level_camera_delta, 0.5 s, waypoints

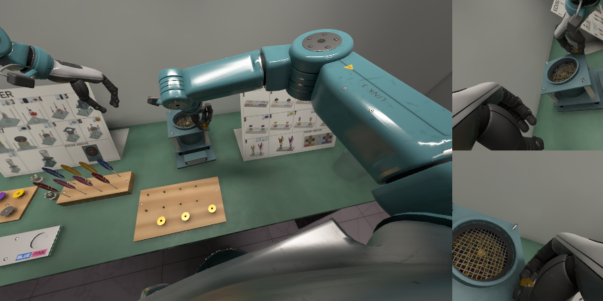R -86 380 410, -1 100 0, 39 0 92, 14, tips 14 32 124, 17 58 124, 4 63 125. L -357 282 384, 0 100 0, -57 0 -82, 19, tips 15 -30 125, 21 -64 126, 4 -64 125. Base. Head -19 53. Camera 533, 0 80 60, 100 0 0

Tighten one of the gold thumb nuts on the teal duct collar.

R504499497500523500486t505533485i502480491m501485493 L501499499500500500501t500500500i500500500m500500500 B500500500 E501500
